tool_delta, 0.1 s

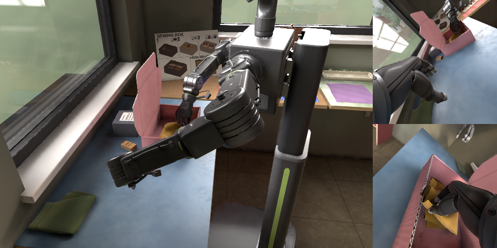R -8 705 1120, 0 100 0, -46 0 -89, 2, tips 11 30 106, 14 44 106, 3 44 106, -11 39 103, -23 40 92. L -171 600 675, -6 97 25, 21 26 -94, 56, tips 13 -5 105, 18 -74 106, 4 -74 105, -11 -74 102, -23 -76 91. Base. Camera 753, -1 52 85, 100 1 0

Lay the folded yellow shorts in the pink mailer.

R502488493500500489498t504525490i502486495m501493497r501500499l500501500 L500500500500500500499t500499500i500500500r500500500l500500500 B500500500
